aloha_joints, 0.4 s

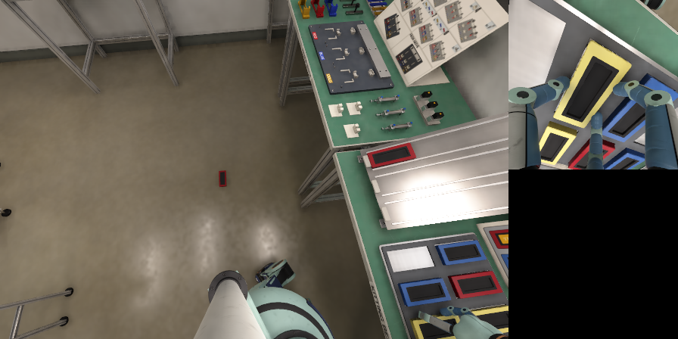R joints 23 27 128 9 19 -97, 330 -148 849, 0 0 -100, 40 92 0, 62, tips 0 -43 147, 28 22 146, -30 24 146. Torso joints 280. Base. Head 60 69. Camera 0 258 1504, 18 32 -93, 86 -50 0
[0.394, 0.463, 2.235, 0.156, 0.325, -1.695, 0.44, 0.000, -0.043, 0.147, 0.028, 0.022, 0.146, -0.030, 0.024, 0.146, 0.280, 0.000, 0.000, 0.000, 1.045, 1.198]

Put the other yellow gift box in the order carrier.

[0.395, 0.461, 2.233, 0.154, 0.329, -1.693, 0.48, 0.000, -0.047, 0.147, 0.031, 0.024, 0.146, -0.033, 0.026, 0.146, 0.280, 0.000, 0.000, 0.000, 1.043, 1.198]
